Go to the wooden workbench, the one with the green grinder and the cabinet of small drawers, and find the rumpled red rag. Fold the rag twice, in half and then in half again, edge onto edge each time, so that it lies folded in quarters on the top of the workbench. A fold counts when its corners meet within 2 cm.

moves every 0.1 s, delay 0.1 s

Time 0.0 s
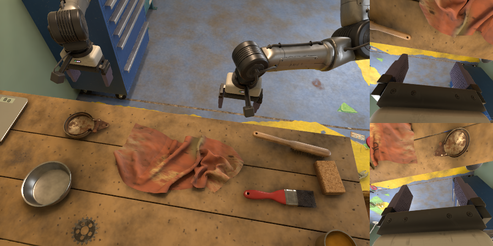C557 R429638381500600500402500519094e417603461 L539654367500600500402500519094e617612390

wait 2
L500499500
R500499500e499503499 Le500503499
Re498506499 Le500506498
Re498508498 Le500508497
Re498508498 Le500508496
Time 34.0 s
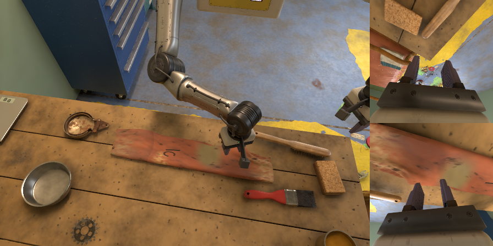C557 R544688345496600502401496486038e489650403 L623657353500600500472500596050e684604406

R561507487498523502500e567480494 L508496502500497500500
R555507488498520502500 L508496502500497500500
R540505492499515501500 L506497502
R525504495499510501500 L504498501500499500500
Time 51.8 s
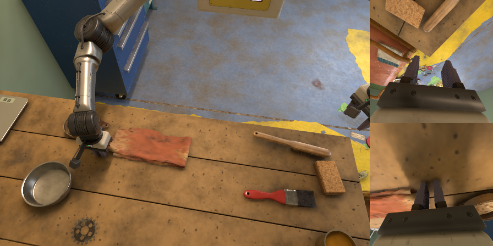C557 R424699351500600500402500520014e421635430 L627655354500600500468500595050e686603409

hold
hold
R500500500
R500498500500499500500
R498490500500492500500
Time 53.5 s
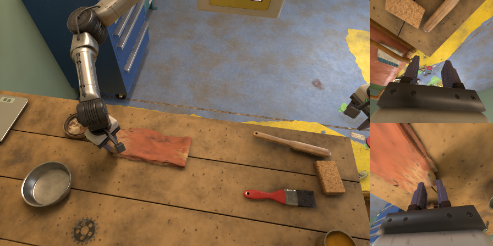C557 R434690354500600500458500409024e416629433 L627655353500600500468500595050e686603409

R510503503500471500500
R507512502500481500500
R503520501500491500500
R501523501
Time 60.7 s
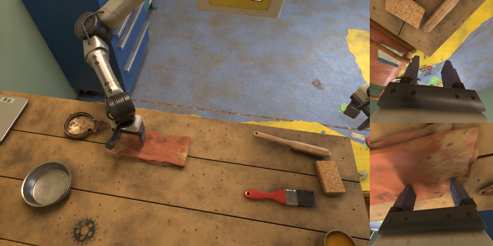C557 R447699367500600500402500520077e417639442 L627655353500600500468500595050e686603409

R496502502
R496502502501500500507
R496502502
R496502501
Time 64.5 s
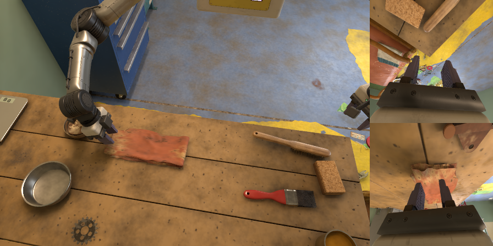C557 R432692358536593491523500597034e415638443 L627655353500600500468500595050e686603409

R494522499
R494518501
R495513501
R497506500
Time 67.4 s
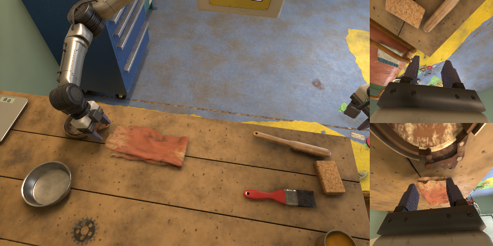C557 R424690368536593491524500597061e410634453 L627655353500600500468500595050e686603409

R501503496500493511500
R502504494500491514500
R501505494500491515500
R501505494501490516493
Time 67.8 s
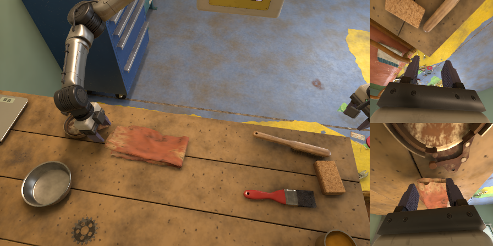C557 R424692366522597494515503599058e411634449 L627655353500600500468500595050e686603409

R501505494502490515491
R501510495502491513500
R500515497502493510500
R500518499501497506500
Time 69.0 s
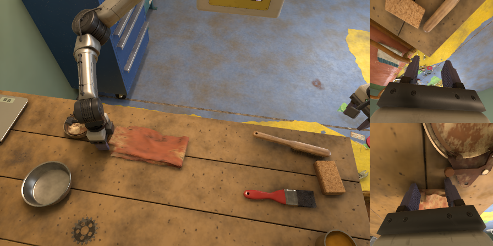C557 R424700362500600499498501600059e415637442 L627655353500600500468500595050e686603409

R500503500499500500504
R500503499
R500503499
hold
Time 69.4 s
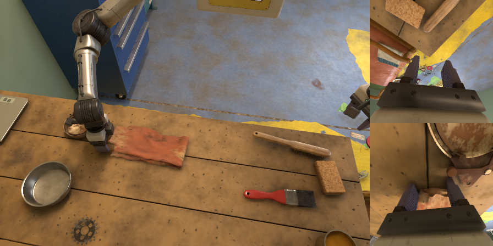C557 R424700362500600499498501600064e416637442 L627655353500600500468500595050e686603409

R500503500500501501497
R501503500500500501496
R501503500499500500490
R501503500499500500509
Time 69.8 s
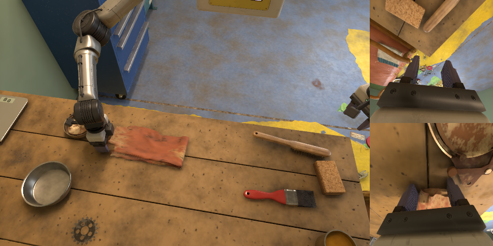C557 R424700362499600499498501600064e416637442 L627655353500600500468500595050e686603409

hold
hold
hold
hold
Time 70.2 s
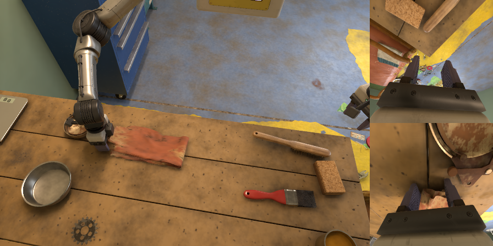C557 R424700361500600499498501600060e416637442 L627655353500600500468500595050e686603409

hold
hold
hold
R500493502
R501484501499501500490
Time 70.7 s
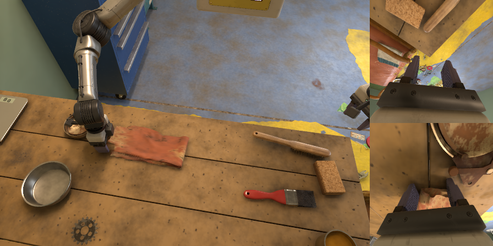C557 R424699362500600499498501600063e416637442 L627655353500600500468500595050e686603409

R503482500500507500482
R505488499501512500466e498495498
R507495499501514499500
R506500499501513499500
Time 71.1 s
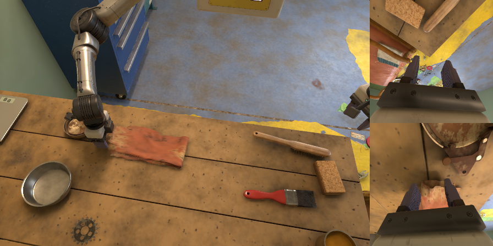C557 R426694361500600500512500599045e415635442 L627655353500600500468500595050e686603409

R504505500500508500500
R501508500500503500500
R500512500
R500513500
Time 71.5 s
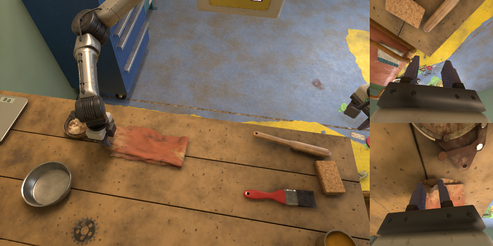C557 R427698361500600500520500598029e416637441 L627655353500600500468500595050e686603409

R500509500
hold
R500500500
R500500500500500500490
R500500500500500500490
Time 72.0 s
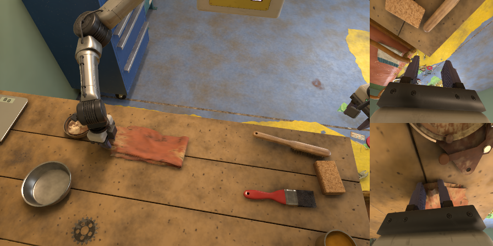C557 R427699361500600500520500598029e416638441 L627655353500600500468500595050e686603409

R501500500500500500490
hold
R500500500
R500500500500500500490
R500500500500500500490
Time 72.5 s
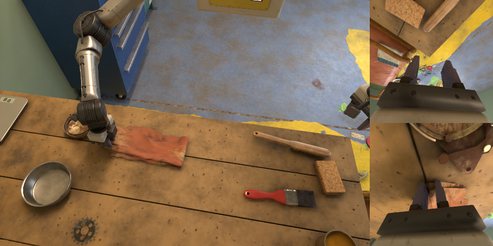C557 R427699361500600500520500598015e416638441 L627655353500600500468500595050e686603409

R500500500500500500493
hold
hold
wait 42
R499497497
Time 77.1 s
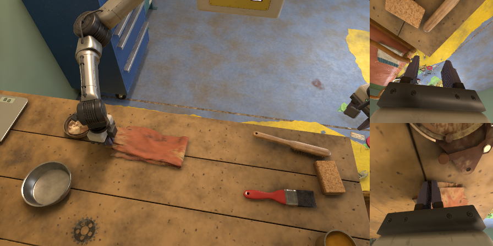C557 R427699361500600500520500598006e416638441 L627655353500600500468500595050e686603409

R499495494
R499498492
R499503494
R499504497
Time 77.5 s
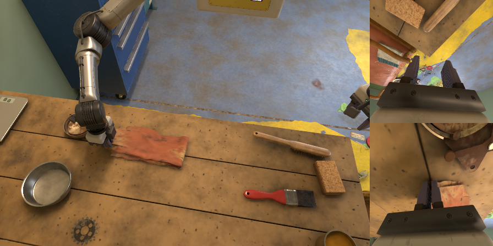C557 R427699359500600500520500598006e418638439 L627655353500600500468500595050e686603409

hold
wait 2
R500500500500500500512
hold
hold
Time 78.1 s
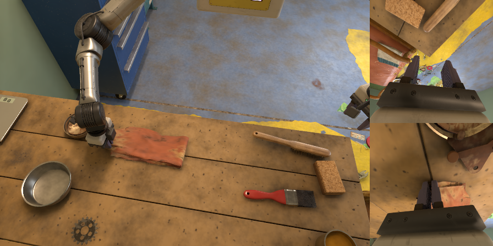C557 R427699359500600500519500598006e418638438 L627655353500600500468500595050e686603409

hold
hold
hold
R500493500
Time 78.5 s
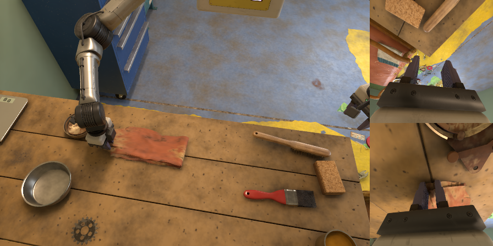C557 R427699359500600500520500598018e418638438 L627655353500600500468500595050e686603409

R500479500500499500500
R500470504500492500508
R502468511500480500500
R503474517500471500516
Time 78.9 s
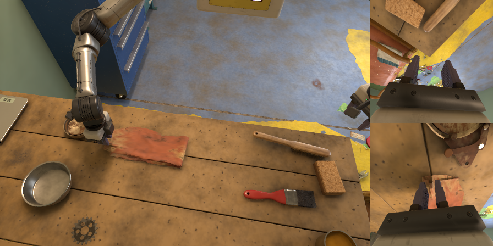C557 R427688360500600500506500600022e414634441 L627655353500600500468500595050e686603409

R504480519500466500500e485484515
R504484519500465500512
R503484519500465500500
R503484519501465500509
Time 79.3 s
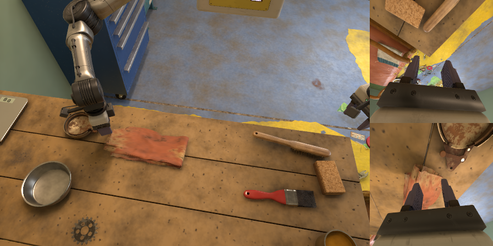C557 R429681368500600499458500591043e409628448 L627655353500600500468500595050e686603409

R504485519501465500500
R504485519500464500508
R504485520500465500500
R504485519501466500508
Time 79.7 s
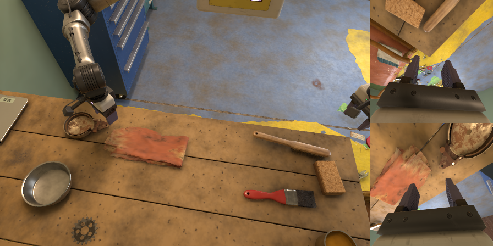C557 R430674377500600499418500558060e405623454 L627655353500600500468500595050e686603409

R504486518501468500500
R503488514500473499500
R501492510500482499500
R501496505500490500500
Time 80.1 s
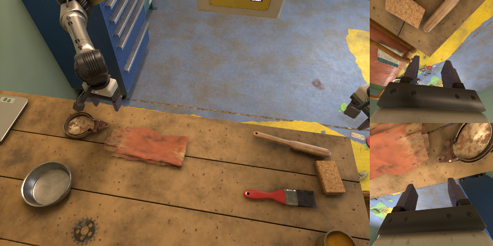C557 R431669383500600500403500523068e402619459 L627655354500600500468500595050e686603409

hold
R500500500500499500503
hold
R500500500
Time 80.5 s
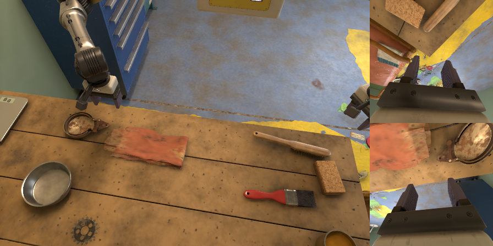C557 R432669383500600500402500519068e402619460 L627655353500600500468500595050e686603409

hold
hold
hold
hold
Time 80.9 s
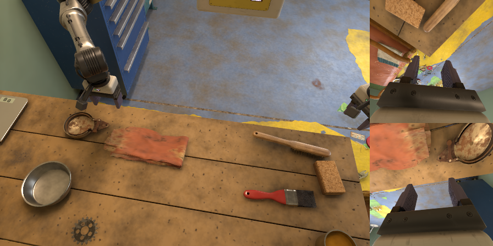C557 R432669383500600500402500519071e402619460 L627655353500600500468500595050e686603409

hold
hold
hold
hold
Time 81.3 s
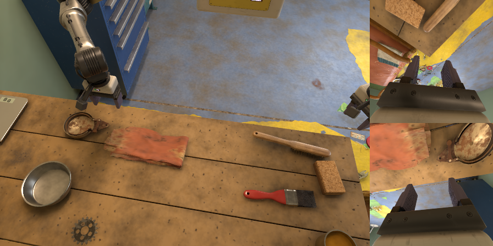C557 R432669383500600500402500519071e402619459 L627655353500600500468500595050e686603409

hold
hold
hold
hold
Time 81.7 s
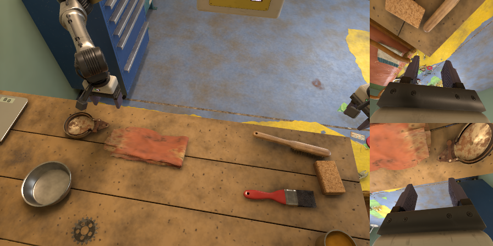C557 R432669383500600500402500519071e402619459 L627655353500600500468500595050e686603409

done
